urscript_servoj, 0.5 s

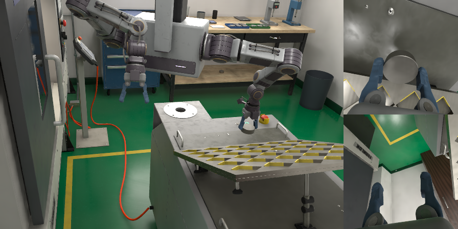R joints 129 13 77 130 68 1 9, 329 -34 1243, 45 13 -88, -31 95 -2, 72. L joints 123 89 -78 119 -49 19 -83, -104 388 980, 1 -1 -100, -46 89 -1, 63. Torso joints 706. Base. Camera 1287 310 1738, -86 -19 -47, -24 97 6
servoj([2.2481, 0.2313, 1.3383, 2.2657, 1.1831, 0.0180, 0.1623]) # right
rq_move(0) # right
servoj([2.1397, 1.5614, -1.3559, 2.0752, -0.8572, 0.3350, -1.4543]) # left
rq_move(33) # left
set_torso([0.706])
set_base([0.000, 0.000, 0.0000])

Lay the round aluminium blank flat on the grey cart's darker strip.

servoj([2.2485, 0.2281, 1.3379, 2.2657, 1.1842, 0.0194, 0.1648]) # right
servoj([2.2130, 1.7962, -1.2784, 1.8179, -0.6874, 0.3237, -1.4245]) # left
rq_move(66) # left
